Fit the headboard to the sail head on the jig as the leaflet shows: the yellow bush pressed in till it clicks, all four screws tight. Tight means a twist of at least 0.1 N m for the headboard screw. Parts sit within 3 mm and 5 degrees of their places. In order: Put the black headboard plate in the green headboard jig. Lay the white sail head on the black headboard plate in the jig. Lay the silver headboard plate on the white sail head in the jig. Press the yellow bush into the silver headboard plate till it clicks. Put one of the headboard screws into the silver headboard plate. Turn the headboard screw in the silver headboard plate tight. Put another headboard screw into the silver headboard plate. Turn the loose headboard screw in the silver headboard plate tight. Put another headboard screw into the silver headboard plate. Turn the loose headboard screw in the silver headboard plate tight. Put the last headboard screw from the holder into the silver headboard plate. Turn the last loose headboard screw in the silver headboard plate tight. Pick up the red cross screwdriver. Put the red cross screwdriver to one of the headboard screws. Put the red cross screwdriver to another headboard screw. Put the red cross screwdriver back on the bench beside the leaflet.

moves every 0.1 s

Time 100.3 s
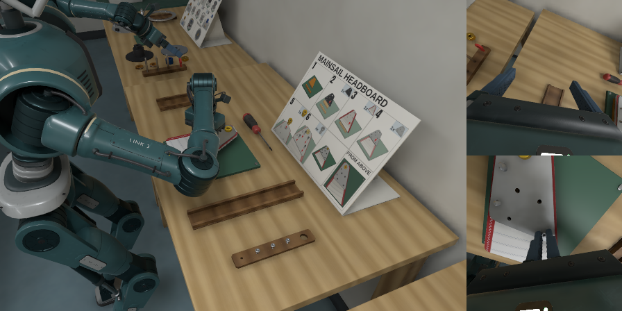C539 R478667461499600500580501440010e478624387 L443632566560571536552500415110e338592569

R501500500499559500500e500500500
R500500500499558500500e500499500
R500500500499559499500e500500500
R500500500499559499500e501498500
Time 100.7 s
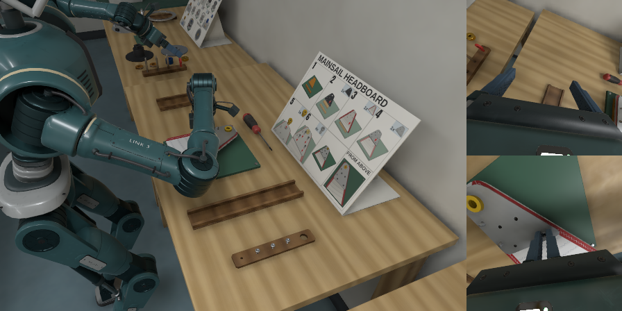C539 R478667461499600500503500400010e478624387 L443632566560571536552500415110e338592569

R500500500498558500500
R500500500498558501500e500500501
R500501500499558500500e501498500
R500501500499552500500
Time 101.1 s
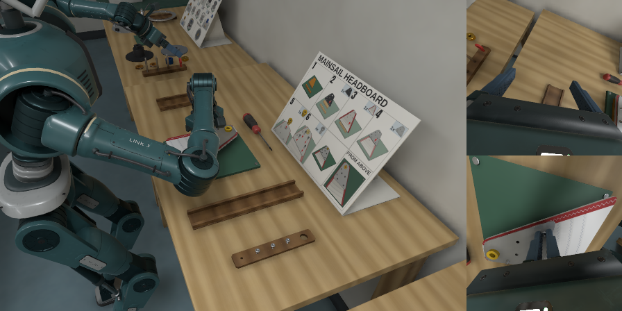C539 R478667461499600500426499433010e478624387 L443632566560571536552500415110e338592569

R500501499499539500514
R500500499500507500506
R500500499500474500500
R500500500501454500500
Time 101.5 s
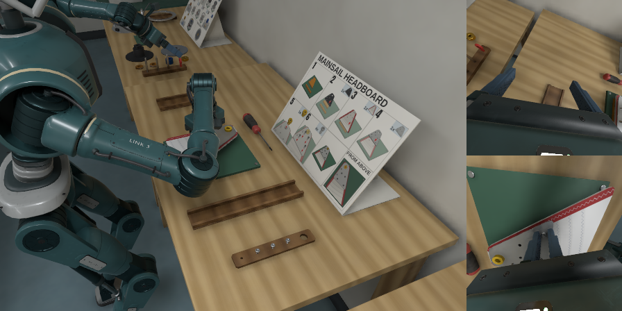C539 R478667461499600499429499430016e478624387 L443632566560571536552500415110e338592569

R500500501501445500500
R500499501501442500500
R500500500501441500500
R500500500501440500500
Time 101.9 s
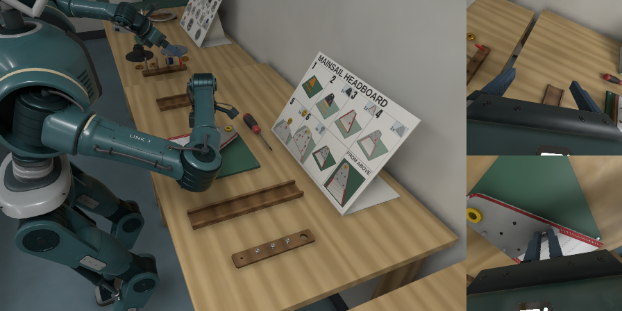C539 R478667461499600500510500400016e480620386 L443632566560571536552500415110e338592569

R499500500501441500500
R500500500501442500500
R500500500500441500500
R500500500501441500500
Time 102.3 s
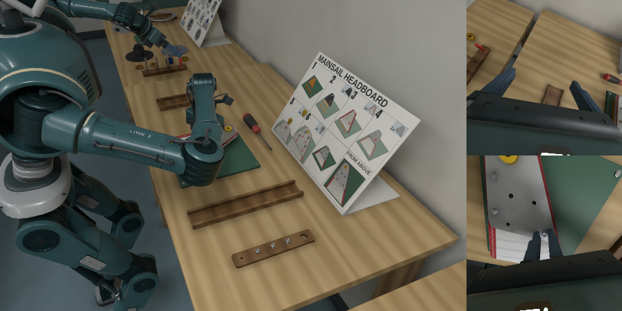C539 R478667461499600499584500445016e481615386 L443632566560571536552500415110e338592569

R500500500501441501500
R500500499501441500500
R500499501501441500500
R499500500501441500500
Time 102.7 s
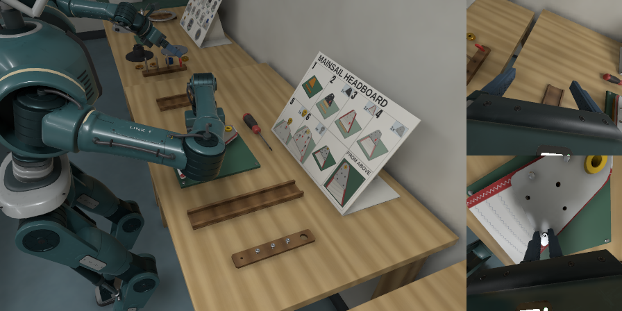C539 R478667461499600500595501532016e482612386 L443632566560571536552500415110e338592569

R500500500501441500500
R500500500501441500500
R500500500501441500500
R500500500501441500500
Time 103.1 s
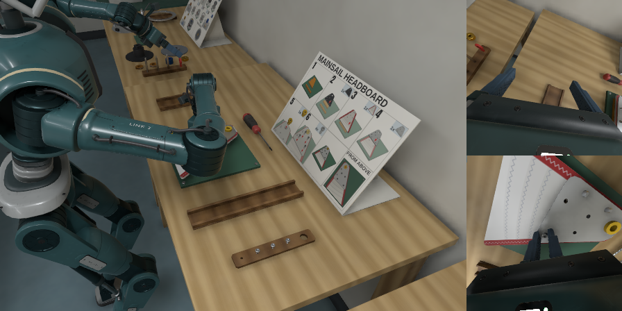C539 R478667461500600500534500594016e483609386 L443632566560571536552500415110e338592569

R500500500501441501500
R500500500500441500500
R500500500501441500500
R500500500501441500500
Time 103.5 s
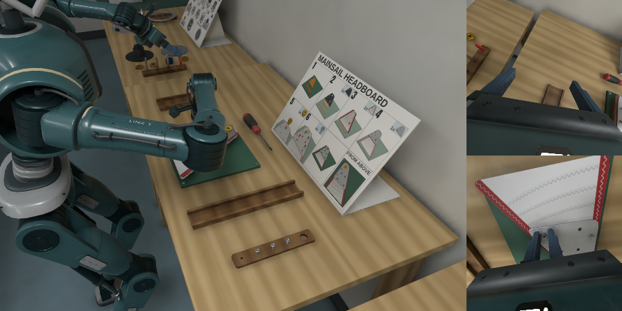C539 R478667461499600500448500585016e483606386 L443632566560571536552500415110e338592569

R500500500501443500500
R500499500501449500500
R500500500500461500484
R500500500500493500500
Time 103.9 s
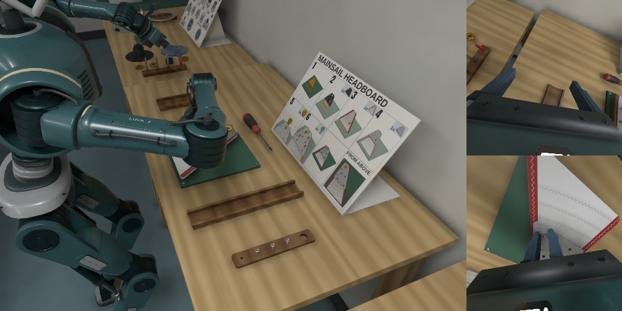C539 R478667461499600500407500537012e484604386 L443632566560571536552500415110e338592569

R500500500500526500500
R500500500499546500500
R500500500499555500500
R500500500499558500500
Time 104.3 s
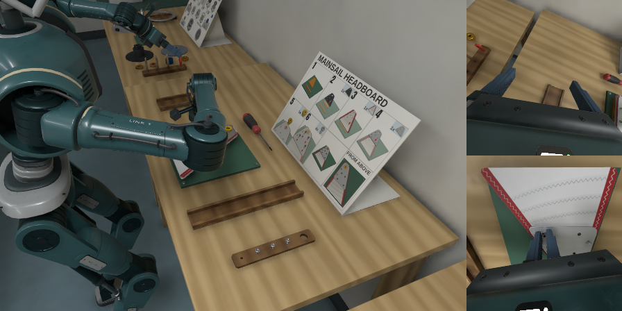C539 R478667461499600500453500588010e483606386 L443632566560571536552500415110e338592569

R500500500499559500500
R500500500499560500500
R500500500499559500500
R500500500499559500500e500501500
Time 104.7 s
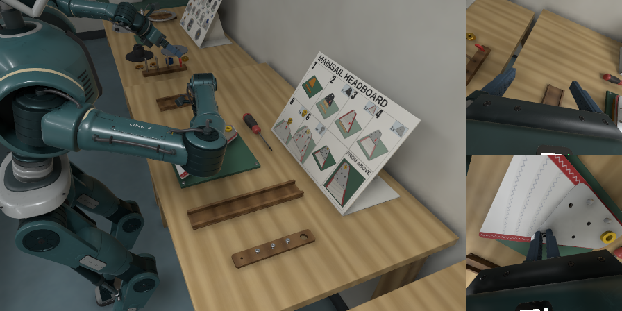C539 R478667461499600500540500592010e483609386 L443632566560571536552500415110e338592569

R500500500498559500500
R500500499498559500500
R500500499499559500500
R500500499499559500500
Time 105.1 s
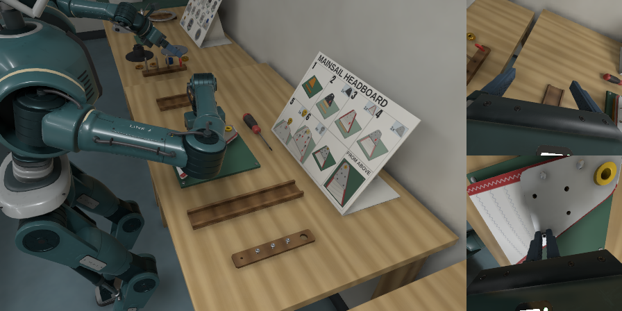C539 R478667461499600500597501526010e483611386 L443632566560571536552500415110e338592569

R500500499499559500500
R500500499499559500500
R500500499498559500500
R500500499498560500500
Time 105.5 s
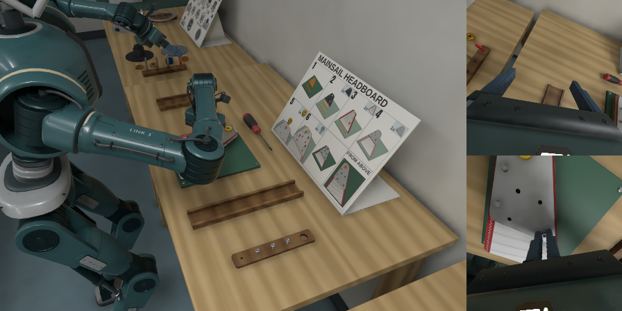C539 R478667461499600500580501440010e482614386 L443632566560571536552500415110e338592569

R500500499499560500500
R499500499499559500500
R499500500499558500500
R500500500498558500500
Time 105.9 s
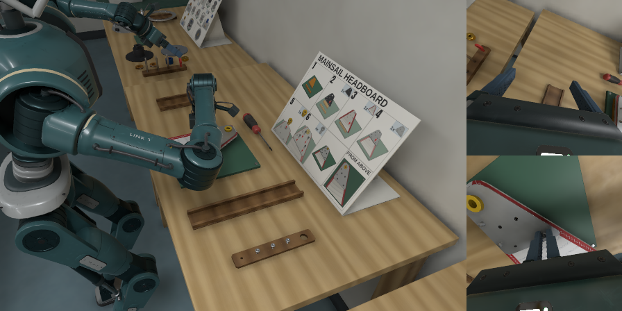C539 R478667461499600500504500400010e480618386 L443632566560571536552500415110e338592569

R500500500498559500500
R500500500499560500500
R500500500499558500500
R500500500499551500500
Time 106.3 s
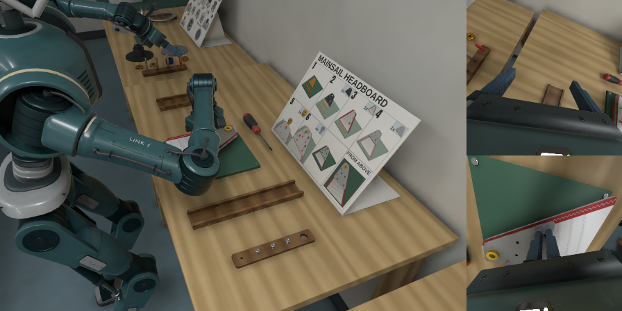C539 R478667461499600499425499434010e479623387 L443632566560571536552500415110e338592569

R500500500499542500500
R500500500500524500500
R500500500500508500500
hold
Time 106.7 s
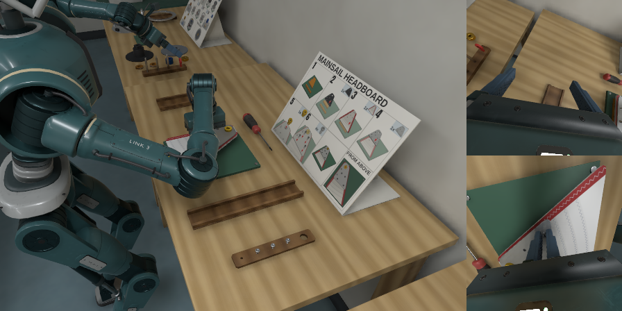C539 R478667461499600500409499459010e478625387 L443632566560571536552500415110e338592569

hold
R500500500500483500515
R500500500501464500506
R500500500501451500500
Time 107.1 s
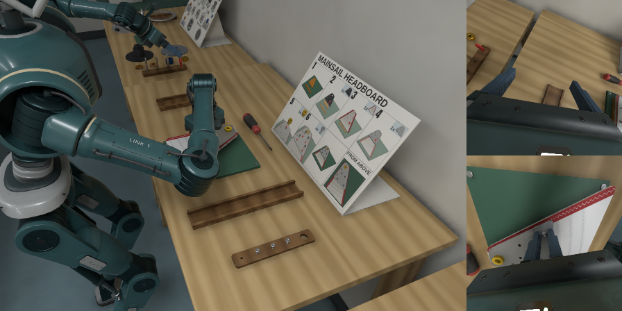C539 R478667461499600500429499430016e478623386 L443632566560571536552500415110e338592569

R500499500501444500500
R500500500501442500500
R500500500501442500500
R500500500501441500500
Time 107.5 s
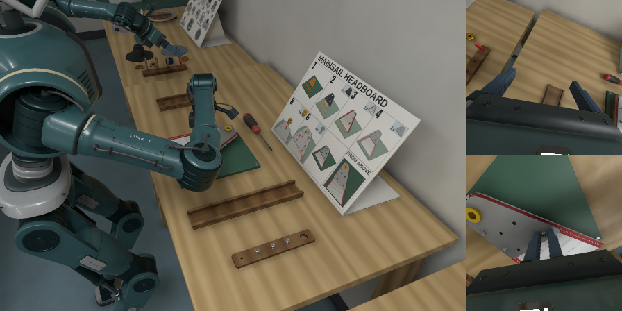C539 R478667461499600500509500400016e480619386 L443632566560571536552500415110e338592569

R500500500501441500500
R500500500501441500500
R500499500501441500500
R500500500501441500500
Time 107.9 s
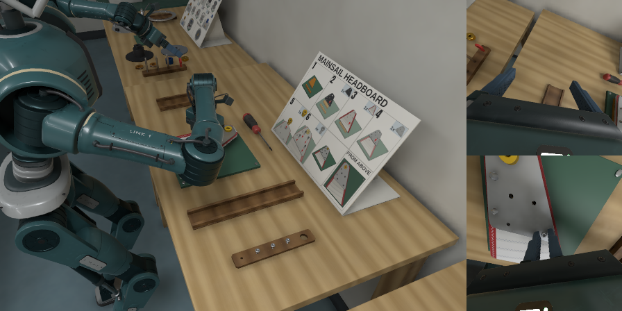C539 R478667461499600500584501445016e481615386 L443632566560571536552500415110e338592569

R500500500501441500500
R500500500501441500500
R500499500501441500500
R500500500501441500500
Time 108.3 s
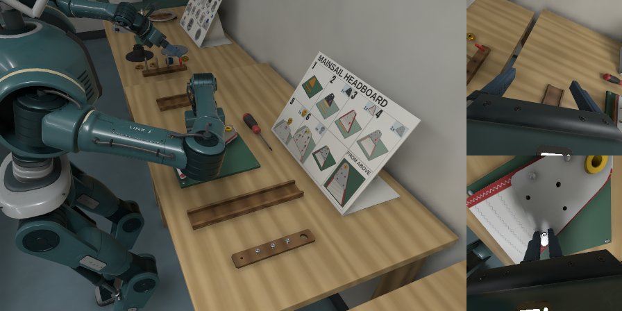C539 R478667461499600500595501532016e482612386 L443632566560571536552500415110e338592569

R500500500501441500500
R500500500501441500500
R500500500501441500500
R500500500501441500500
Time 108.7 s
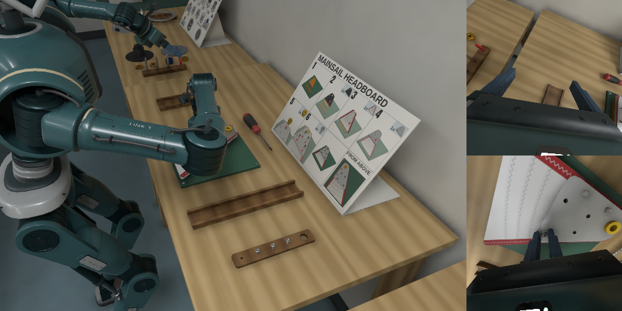C539 R478667461499600500534500594016e483609386 L443632566560571536552500415110e338592569

R500500500501441500500
R500500500500441500500
R500499500500441500500
R499500500501441501500
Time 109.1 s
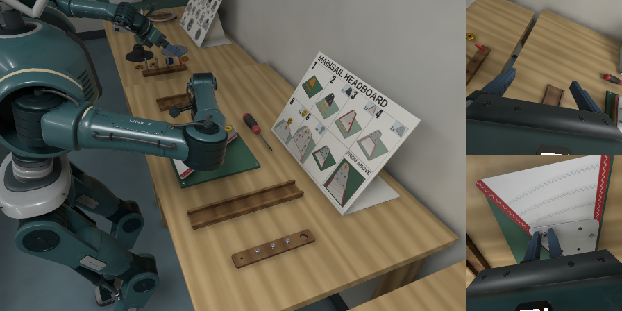C539 R478667461499600499448500585016e484606386 L443632566560571536552500415110e338592569

R500500500501442501500
R500500500501449500500
R500500501501461500484
R500500500500493500500
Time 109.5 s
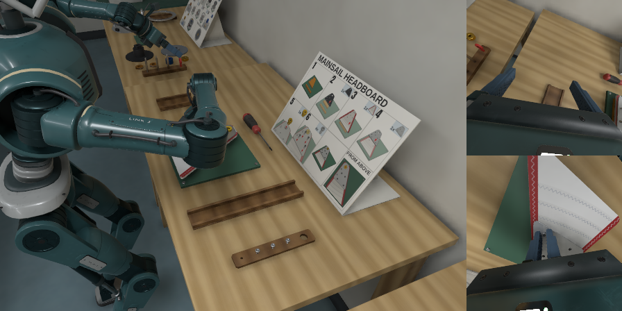C539 R478667461499600500407499537010e484604386 L443632566560571536552500415110e338592569

R500500500499526500500
R500500500499546500500
R500500500499555500500
R500500500499559499500
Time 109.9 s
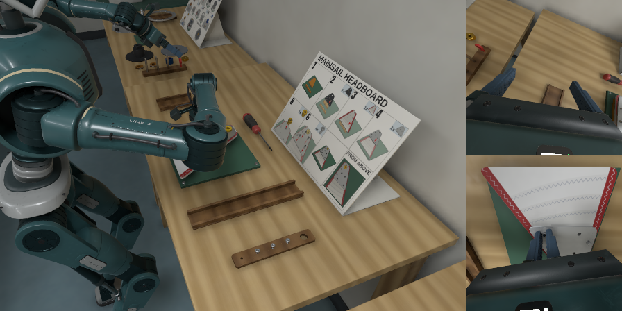C539 R478667461499600500453500588010e484606386 L443632566560571536552500415110e338592569

R500500500499559499500
R500500500499559500500
R500500500499559500500
R500500500499559500500e499503500
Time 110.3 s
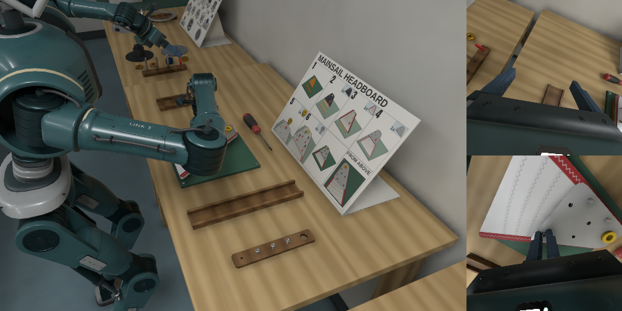C539 R478667461499600500540501592010e483609386 L443632566560571536552500415110e338592569

R500500500499559500500
R500500500499559500500
R500500500499559500500
R500500500499559500500
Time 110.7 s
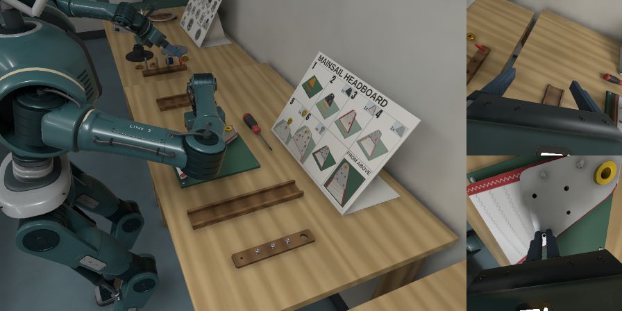C539 R478667461499600500597501525010e482611386 L443632566560571536552500415110e338592569

R500500500499559500500
R500500500499559500500
R500500500499559500500
R500500500499559500500
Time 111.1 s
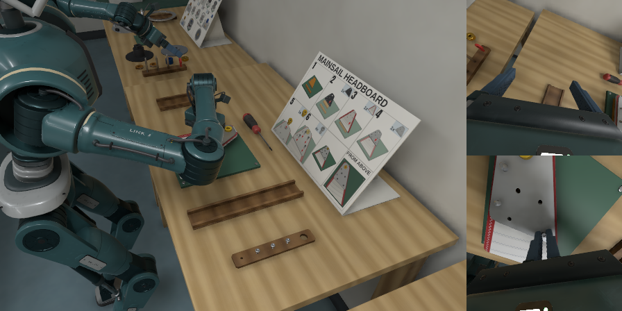C539 R478667461499600500580501440010e481615386 L443632566560571536552500415110e338592569

R500500500499560500500
R500500500499559500500
R500500500499559500500
R500500500499559500500
